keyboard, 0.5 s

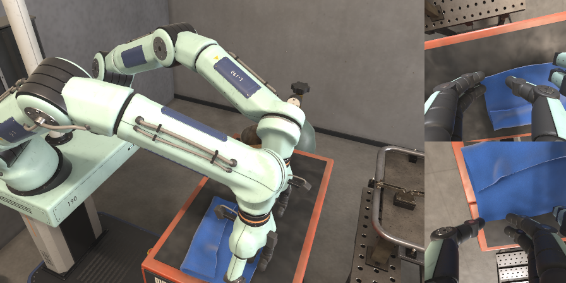R 81 654 414, 1 100 -1, 61 0 80, 40, tips 0 -32 177, 15 31 178, -15 30 178. L 146 653 563, 2 100 -1, -53 1 -85, 40, tips 0 32 176, 15 -30 178, -15 -31 178. Camera 701, 0 59 80, 100 0 0

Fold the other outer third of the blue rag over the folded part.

R> f22 j1 L> f23 s1 j1 x1
